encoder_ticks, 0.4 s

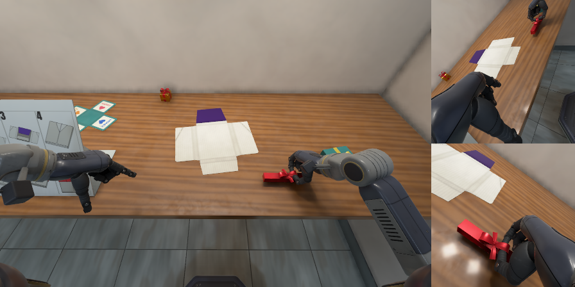R joints 83 46 -83 114 50 -73 17, 445 -251 36, -2 17 -99, 99 12 0, 2, tips 18 34 106, 19 57 108, 6 45 63, -10 43 56, -22 42 51. L joints 87 55 -58 123 92 -99 -8, 331 251 154, -11 -13 -99, -77 64 0, 72, tips 15 12 123, 15 -106 124, 6 -43 75, -10 -40 66, -21 -39 60. Torso joints 506. Base. Head 0 48. Camera 111 0 566, 67 0 -74, 0 -100 0
2993,2575,1101,3350,2613,1214,2244,2,18,34,106,19,57,108,6,45,63,-10,43,56,-22,42,51,3036,2679,1390,3453,3094,923,1954,72,15,12,123,15,-106,124,6,-43,75,-10,-40,66,-21,-39,60,506,0,0,2048,2049,2595

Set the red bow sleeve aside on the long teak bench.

3013,2551,1071,3333,2593,1241,2220,0,19,43,102,21,46,102,6,45,63,-10,43,56,-21,41,52,3036,2677,1389,3453,3093,923,1953,72,15,12,123,15,-106,124,6,-43,75,-10,-40,66,-21,-39,60,506,0,0,2048,2051,2595
